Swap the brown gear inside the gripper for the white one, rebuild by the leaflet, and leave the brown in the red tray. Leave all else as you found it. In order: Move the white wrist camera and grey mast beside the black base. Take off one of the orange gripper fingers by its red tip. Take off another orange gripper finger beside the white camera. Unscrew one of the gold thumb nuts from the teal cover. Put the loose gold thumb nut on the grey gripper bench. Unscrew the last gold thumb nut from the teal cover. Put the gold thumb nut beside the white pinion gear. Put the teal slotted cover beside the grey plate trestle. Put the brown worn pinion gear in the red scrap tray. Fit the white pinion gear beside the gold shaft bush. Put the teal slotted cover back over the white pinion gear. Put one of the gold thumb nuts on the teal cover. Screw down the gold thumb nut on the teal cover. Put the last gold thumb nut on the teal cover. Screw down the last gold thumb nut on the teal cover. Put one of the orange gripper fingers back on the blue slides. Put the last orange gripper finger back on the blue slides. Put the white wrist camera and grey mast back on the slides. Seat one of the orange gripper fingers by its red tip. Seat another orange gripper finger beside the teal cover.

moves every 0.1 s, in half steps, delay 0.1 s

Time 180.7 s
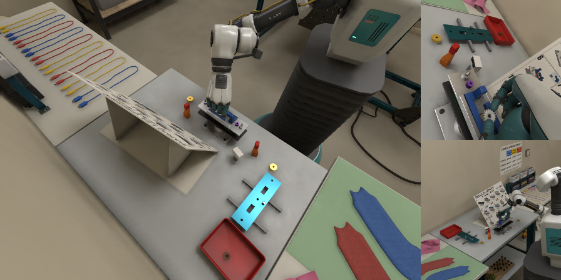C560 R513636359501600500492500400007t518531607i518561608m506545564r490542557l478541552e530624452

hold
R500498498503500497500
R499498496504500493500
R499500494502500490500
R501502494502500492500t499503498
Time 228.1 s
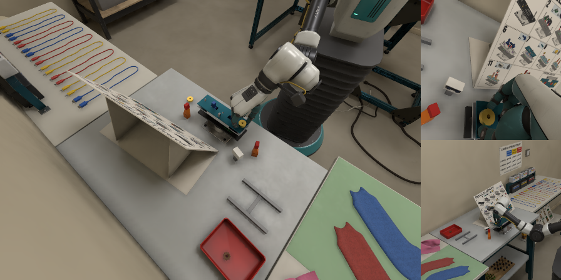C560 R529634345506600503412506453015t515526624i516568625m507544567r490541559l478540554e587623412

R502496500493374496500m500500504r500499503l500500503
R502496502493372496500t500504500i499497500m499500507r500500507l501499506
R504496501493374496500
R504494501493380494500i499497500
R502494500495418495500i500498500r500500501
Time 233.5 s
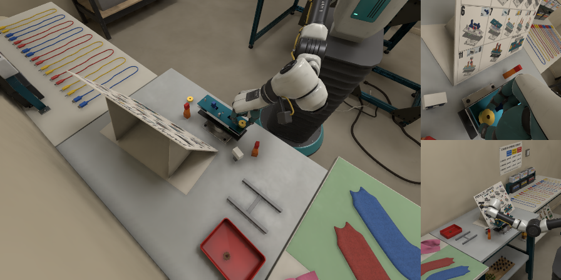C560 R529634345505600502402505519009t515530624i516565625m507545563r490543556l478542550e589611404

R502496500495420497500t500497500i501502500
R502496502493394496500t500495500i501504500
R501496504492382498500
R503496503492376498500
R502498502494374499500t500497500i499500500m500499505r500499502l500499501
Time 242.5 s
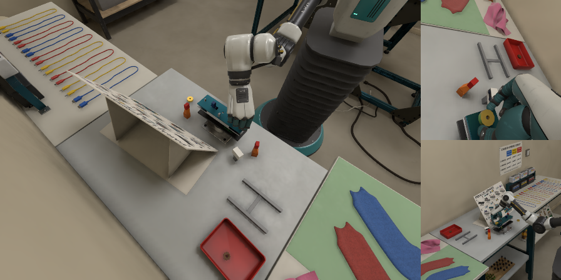C560 R528633345505600504518503402013t515527625i515566626m507544574r490540566l479539559e568619420

R505494503500506500500t500511497i501490497m500500497r500500498l500500498
R506496501504568501500t501516495i502485495r500500497
R506498501506608501500m500500497l501500497
R504496501505624503500t502515495i502485495m500500497r500500497l501501497
R504496501507628504500t503515496m500500497r500500497
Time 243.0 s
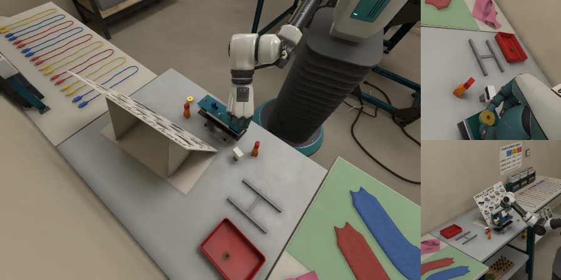C560 R529633345506600503486504401009t514530624i515564625m507544571r490540563l479539557e570622421

R504496501507628504500m500500497l500500498
R502496500507628504500m500500497r500500497l500500498
R502494500509626504500
R504494501509624504500m500500497r500501497l500501498
R504494501509620504500
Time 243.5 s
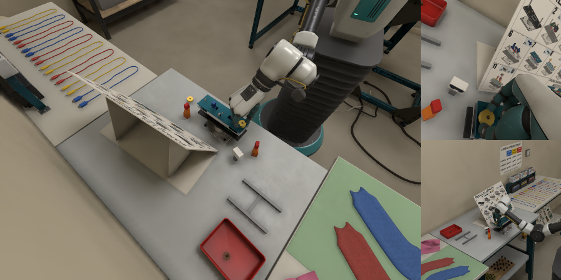C560 R529633345507600502407507463009t515530624i515564625m507544567r490540559l479540553e587623412

R504494501507602504500t501509498i502491498r500500499
R504494501505560503500t500501500i500498500m500500501r500499501l500499501
R504494501502508502500t500498500i500502500m500500502
R504496501498452500500t500496500i499503500
R503498503497412497500t500496500i500503500
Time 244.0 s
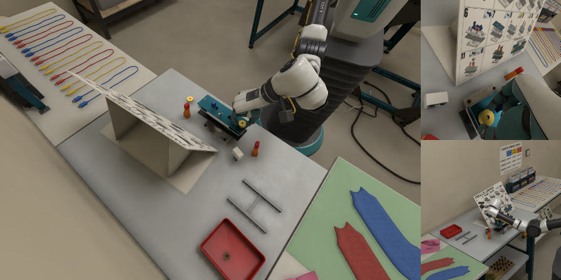C560 R529633344506600502401505512012t515528624i515567625m507544566r490540559l478540553e589612405

R502498502495388497500
R502496502493378496500
R502496500493374496500t500498500m500500502r500500502l501500502
R502496500492374498500i500501500m499500505l500500503
R502496500492374498500m499500506r500501504l500500503
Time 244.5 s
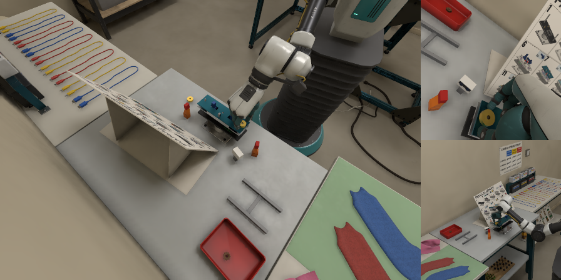C560 R529633345506600503432506427017t515524624i515569626m507544568r490540560l479539554e584624414

R504496501493374496500t500505500i500495500m499500506r500500506l500500505
R504494501493376494500t501506499i501494499m500500503r500500504l500500503
R502496502493382494500t500505500i500495500r500500503l500500503
R502494502493422496500t500504499i500496499l500500501
R502496502497474497500t501509498i501492498m500500497r499501498l501500498
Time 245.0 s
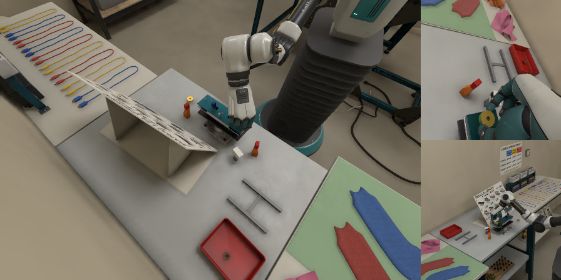C560 R529633345505600503526502403012t515528624i516565625m506543574r491540566l478539559e567618420

R504496501502540498500t501515495i502486495r500500497
R503496503506590501500m500500497
R503496503505618503500t501515496i502486496m500500497r500500497l501500497
R503496503507626504500m500500497r500500497
R502496500507628504500m500500497
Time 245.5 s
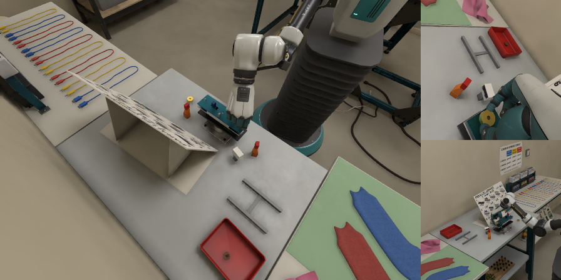C560 R529634345506600503476504403009t514530624i516564625m506544570r490540562l479539556e572623421

R502496498507628504500t504513497m500500497r500500497l500500498
R502496500509626504500
R503496503509628504500t504514496m500500497r500500497l500500498
R503496503509622504500
R504494501509616504500t503512496i501488496m500500498
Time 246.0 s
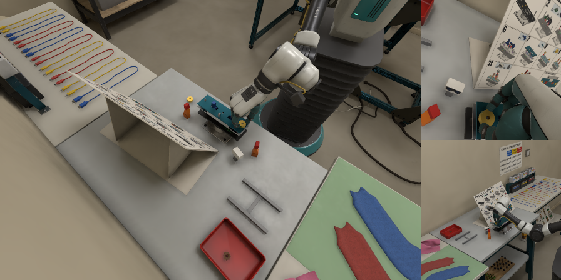C560 R529633345507600502404507472009t515530624i516564625m506544565r491540558l479539553e588622411

R503494503507582504500t501505499i500495499m500500501r500501500
R503494503503536503500t500499500i500501500r500500501l500500501
R503496503500476500500t500497500i501503500
R503496503497430497500t500495500i501504500
R503498503495398497500i500503500
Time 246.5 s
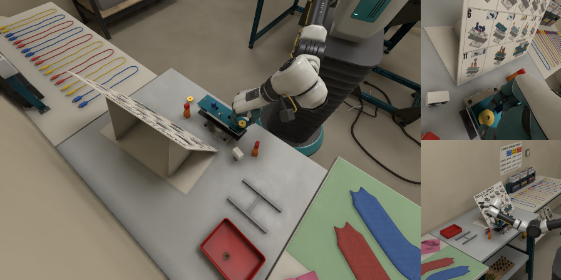C560 R529633345506600502400506505012t514528624i516567625m506544566r491540559l479539553e589612405

R502498502494384499500
R502496502492376498500t500498500m500500501r500500501l500500501
R502496502492374498500m500500504r500500503l500500503
R502494502493374496500i499501500m500500506r500500504
R504496501493374496500t501499500m500500506r500499503l500500503
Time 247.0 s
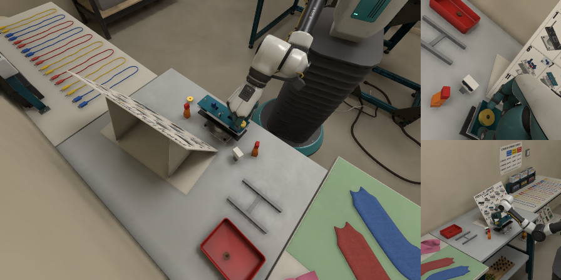C560 R529634345505600503440506420018t514524624i516569625m506544568r491540561l479539555e583625416

R503494503493374496500t501505500i499496500m500500505r499500505l500500504
R504494501493374494500t501504500
R502494502493400494500t500504500i500495500
R502494500495444495500t500503500i500499500
Rt500501500i500497499
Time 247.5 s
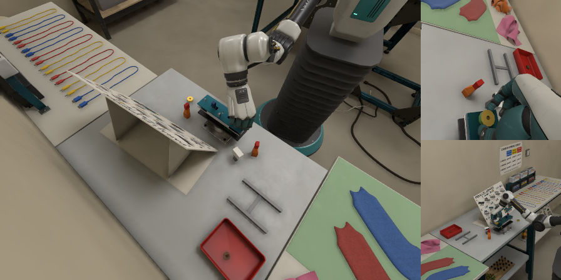C560 R529633345505600503530501405013t515527624i515566626m507543574r490540566l478539560e566616420

Rt500506499i501492498m500500498r500501498l501500498
R502496500500502500500t501512496i502486496m500500497r500500497
R502496500t501515496i502486496m500500497l501500497
Rt501515496i502486496m500500497r500500497
Rt502515496m500500497r500500497l501500497
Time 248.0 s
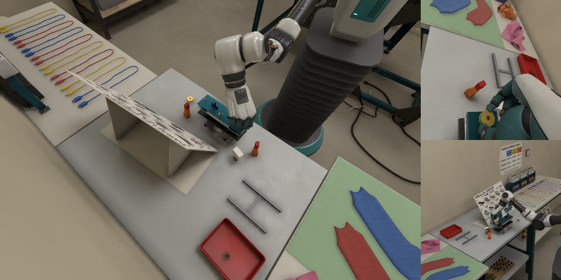C560 R529633345506600503532501405010t515529624i515563625m507544571r490540564l479539557e565615420

Rm500500497r500500497
R502496502m500500497r500500497l500500498
Rm500500497r500501497l500500498
hold
Rm500500497r500501497l500501498
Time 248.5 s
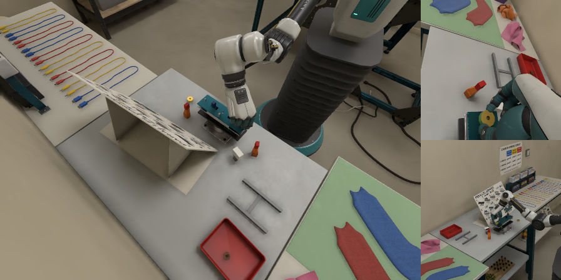C560 R529633345506600503532501405010t515529624i515563625m507544567r490540559l479540554e564615420

R502496502
hold
R502496502500508500500t502516495i502484495m500501498r500501499l500501499
R502496502503546503500t502518495i503482494l500501499
R502496502507590504500r500502499
R502496500507618504500
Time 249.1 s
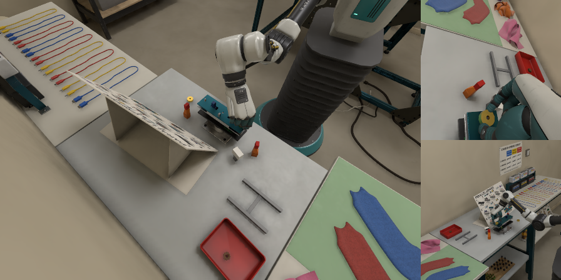C560 R529633345506600503523502403010t515530624i515564625m507545563r490541557l478541552e565617421

R502496500507626504500
R502496500507626504500t503518494
R500496502509626504500
R499498504509628504500
R499498506511628506500
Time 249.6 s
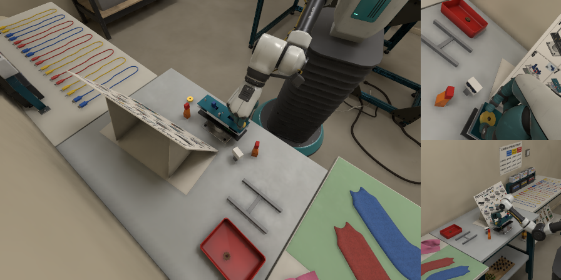C560 R529633344507600502431507428008t514531624i517563625m507545563r490543556l478541551e582625415

R498500508511622506500
R500500510509614504500t504515495
R503496503500500500500
Rt502511497
Rt501509497i501489496
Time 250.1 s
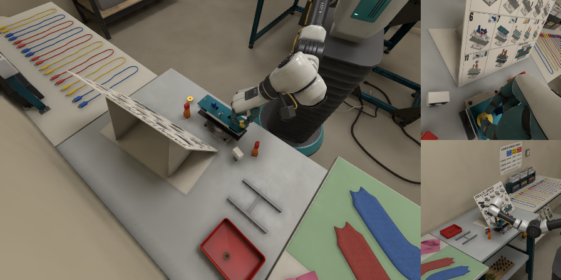C560 R528632344507600502400507502001t515535622i516559624m507545563r490543556l478541551e588614406

Rt500511497i502488496
R507504497t499511496i502487495
hold
R506506499t500509497i502489496m500500501r499500501
R510510500t500501499i501498499m500499505r500499502l501499503
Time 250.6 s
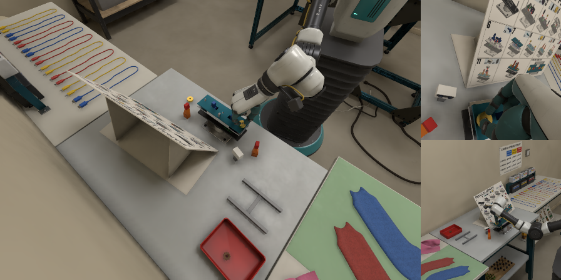C560 R528632344506600501402506483001t517535623i516559624m507545563r490543556l478541551e589618408

R510512502500496498500t499491501i500508501m499499509r500498505l500499503
R510512500t499488502i499511502m499499506r500498508l500498505
R508510500501474496500t498486502i498512502r500499507l500499503
R506510499499438496500i498513502m500500502
R502512500497408497500t500497500i499511501r500500502l501500502
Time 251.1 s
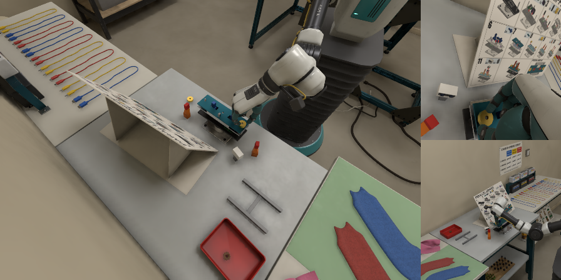C560 R529632344506600501402506479014t515525624i515565624m506543570r490540564l478539556e589619409

R502498502492398498500t500501500i500502500m500500502
R503498503492396498500t500501500m500500502
R504496501494394499500i500499500m500500502l500500502
R504496501494392499500i500498500
R504496501493394496500
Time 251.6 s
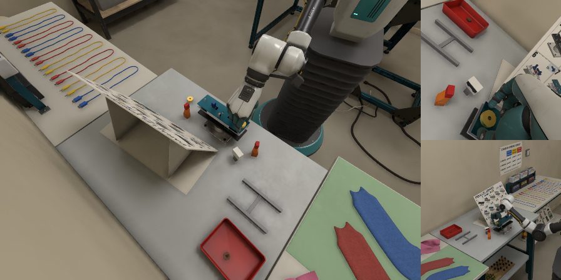C560 R529634344506600502447505415020t515523624i515573625m506543573r490540566l479539558e580626418

R502496502493394496500t500505500i500495500m500501501
R502494502492396498500i500495500
R502492500492416498500i500495500
R502492500494452499500t500504500i500495500
Rt500499500i500495500
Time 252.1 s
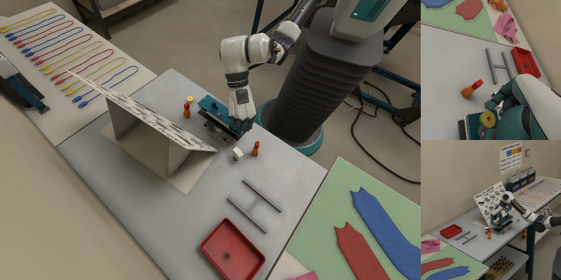C560 R529634344505600502527501404015t515526624i515568625m506544574r490540566l479539559e566616420

Ri501494500
Ri501494500
Ri501494500
Rt500506499i500495499
R503496503500508500500t501514497i502489496m500500497r500500498l500500498
R503498503504548501500t502521494i503482492r500500497
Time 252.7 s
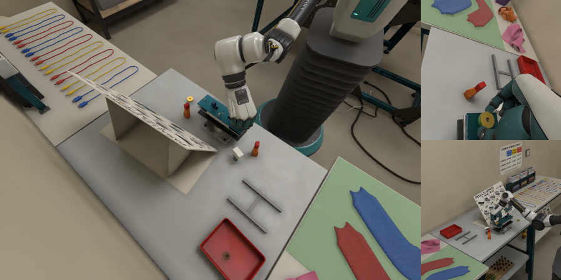C560 R529634344505600501534500406012t515525625i516562626m506544574r490540566l479539559e565615420

R503498503506590501500t502521494i504481492m500500497l501500497
R505496503506618501500i503480492m500500497r500500497
R503496503506624501500t505520494m500500497r500500497l501501498
R503496503508628502500t508519495m500500497l501501498
R502496502507622504500t514519495i502481493m500500497r500500497l500500498
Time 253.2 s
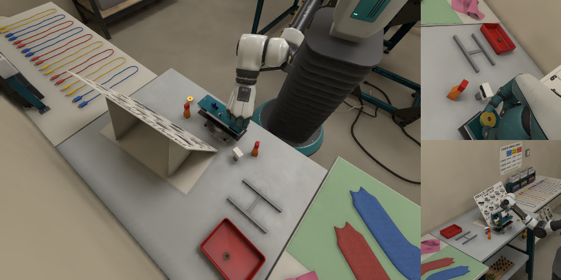C560 R529634344507600501466503406008t507529623i517561625m506544570r490540562l479540556e575625420

R503496503498458502500m500500497l500500498
Rt516519495m500500497r500501497l500500498
hold
Rt500517494i501480492m500500497r500501498l500501498
Rt495515495m500501498
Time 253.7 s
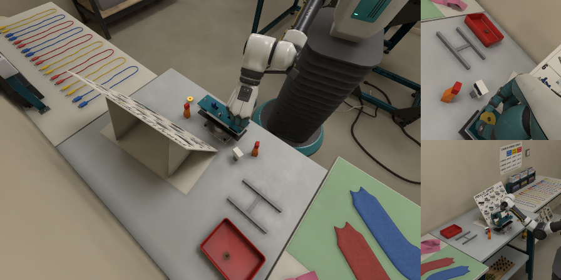C560 R529634344506600501463503407006t523532624i517562626m506544565r490541558l479540553e576626420

R504496501500502500500
R502496502t495514495m500501499r499501499l500501499
hold
R502496502
Rt497509497i502487496
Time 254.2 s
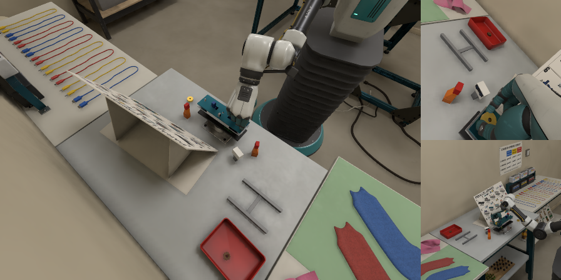C560 R529634344506600500463502407006t521532624i515561625m507545563r490542556l478542551e576626420

R502496502502496500500t499502500i500498500
R501496504502494500500t501499500i500502500
Rt500497500i499504500
R503492503t499492500i500508499m500500502r500499502l500499501
R504478501t495488500i500511499m500498504l500498503
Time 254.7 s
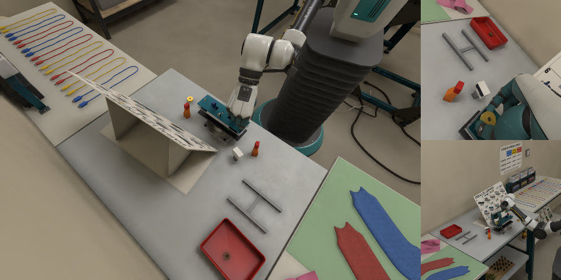C560 R529634344506600501465503406010t522530624i515564626m507545563r490542556l478542551e576625420

R501464504t495492500m500498508r500499506l501497505
R491460512500498500500i500504500m500500506l501499503
R478466526500496500500t498500500m500500506
R460474544500492502500t498500500m500500504r500500502l500500502
R444478559500488502500t499498500i500501500r500500502
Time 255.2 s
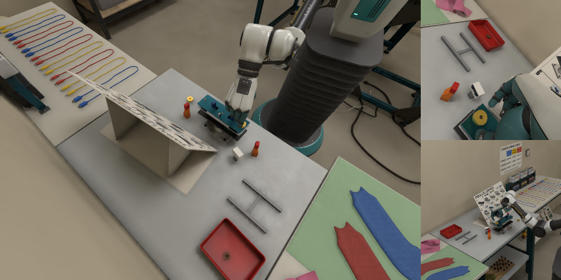C560 R527628347506600501466503406024t516520624i515574625m507544571r490541562l479540555e573623420

R431486573500484502500m500500502r500500502
R426490578500482502500r500500502l501500502
R425498580500480502500r500500502
R423500581498478502500
R423508581498476502500l500500501
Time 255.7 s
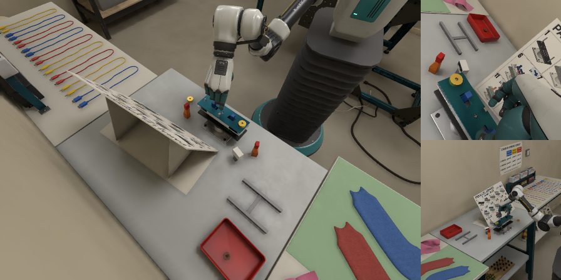C560 R511625363504600502478502402026t515518624i515575625m507544574r490540565l479539558e556621434

R421518581500478502500
R426530576499478504500
R431542571499478504500
R436554568499480504500
R444562559500482502500
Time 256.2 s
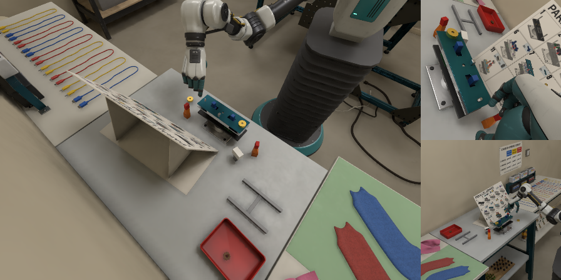C560 R492631381502600501497501400026t515518624i515575625m507544574r490541566l479539559e543617452

R457570546498484502500
R473570529498488502500
R486560515500492502500
R494540507
R500518502500498502500
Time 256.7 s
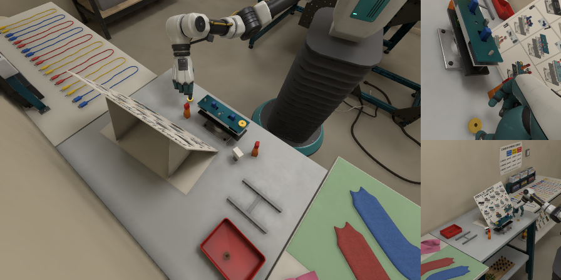C560 R481648391501600501509500400026t515518624i515575625m507544574r490541566l479539559e541616458

hold
hold
hold
hold
R503508505t500502500i500499500
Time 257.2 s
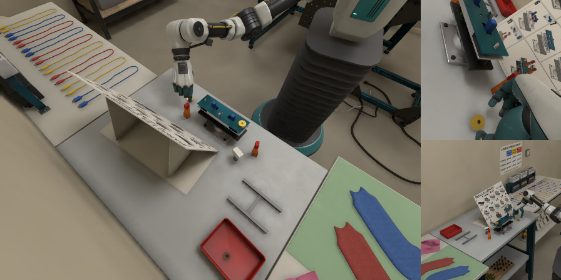C560 R481651391500600500510500401026t515518624i515575625m507544574r490541566l479539559e541616457

R505520507500502500500t500507499i501493499m500500499r500500499l500500499
R507530508t500503500i500498500m499500500r500499500l501500500
R507526506t500507499i501493499m500500498r500500498l501500499
R503516503t499502501i499498501m500500501r500500501l500500501
Rl500500501
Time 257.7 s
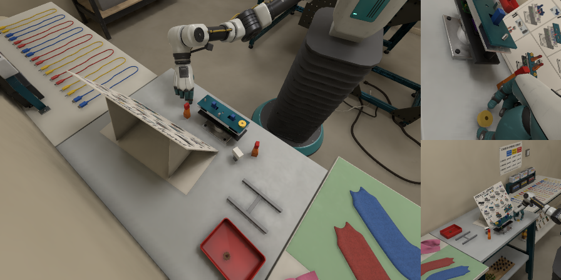C560 R481657392500600500509500400018t515524623i516570624m506544573r490540565l479539559e542618459

Rt499501501i499498501
R506494501t500504500i500495500
Rt500505500i500494500
Rt500505500i500494500
Rt500504500i500494500
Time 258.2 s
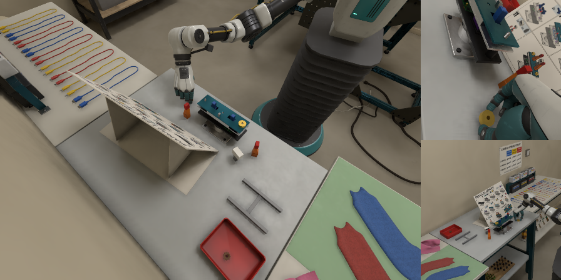C560 R481657392500600500510500400011t515528624i515565626m506543574r490540566l479539560e542619459

R502496502t501504499i501495499m500500499
Rt501511497i502489496m500500497r500500497l500500498
Rt502517495i503483494l501500497
Rt502517494m500500497r500500497
R503484503t502518494i503483494m500500497r500500497l501501497
R505466503m500500497r500500497
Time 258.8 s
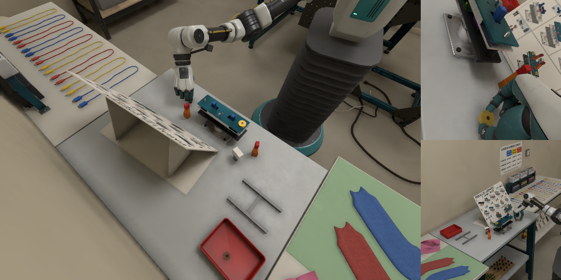C560 R481657392500600500509500400009t515529624i515563625m507544572r490540563l479539557e542619459

R509446496500496500500t501517495m500500497l500500498
R515432487500492500500m500500497r500500497l500500498
R523418470500486498500
R532410458500482498500m500500497r500501497l500501498
R541408445498480498500
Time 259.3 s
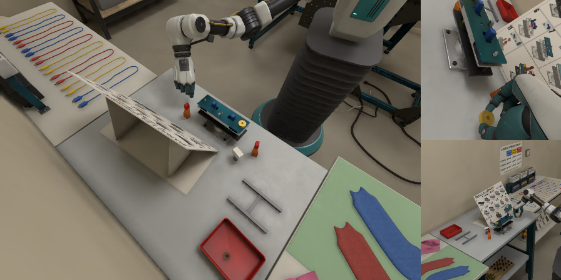C560 R483645390501600501514501401009t515530624i516563625m507544567r490540559l479540554e541615457

R548416439498480498500t502517495m500500497r500501498l500501498
R550430439500480498500
R547442443500482498500
R539464453500488500500m500501499r500501499l500501499
R530484466500492500500
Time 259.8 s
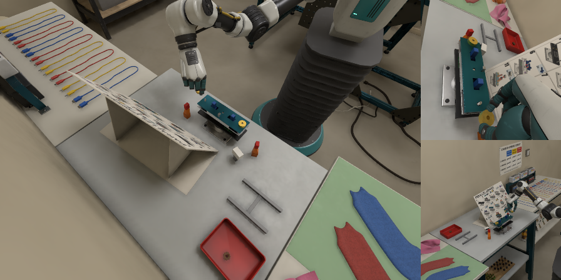C560 R493628376502600501530500405009t515530624i516563625m507544564r490541557l478541552e544606440

R520504482500496500500
R511516494
R506516501
R503508503
hold
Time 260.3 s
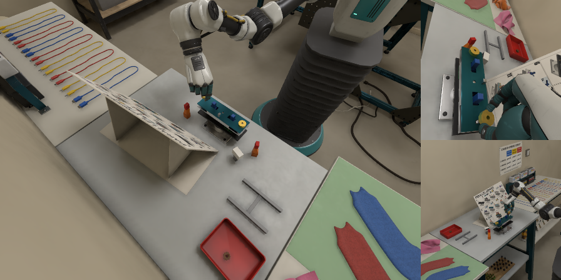C560 R497629371503600501534500406009t515530624i516563625m507545563r490542556l478542551e546606437

hold
hold
hold
R505500503
R507502506
R507504506t503517495r499501499
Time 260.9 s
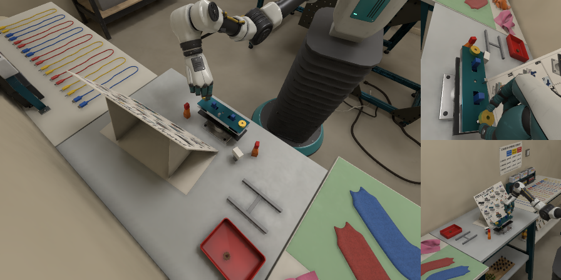C560 R497629371503600500534500406009t515530624i516563625m507545563r490542556l478542551e546607437

R505504503
R503508503
R503508503
R503508503
R502496500
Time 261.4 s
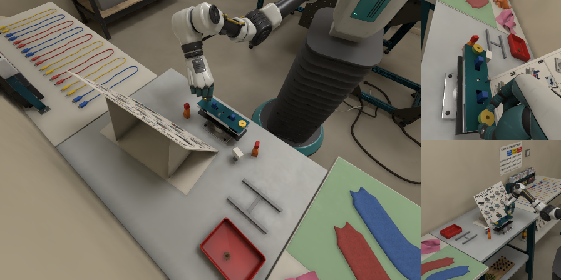C560 R498631372503600500534499406009t517529624i516563625m507545563r490543556l478542551e546609438

hold
hold
hold
hold
R505494503
